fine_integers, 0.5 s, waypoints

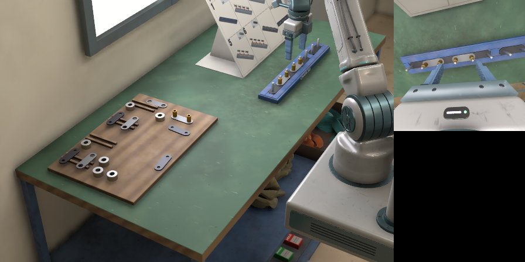R 449 -443 91, 0 0 -100, -9 -100 0, 79. Base. Camera -254 1257 1058, 44 -69 -58, -85 -53 -2
44896,-44331,9119,-31350,1397,-53,7914,0,0,0

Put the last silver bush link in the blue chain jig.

51783,-26221,9185,-29476,10922,-27,7523,11,-1,6
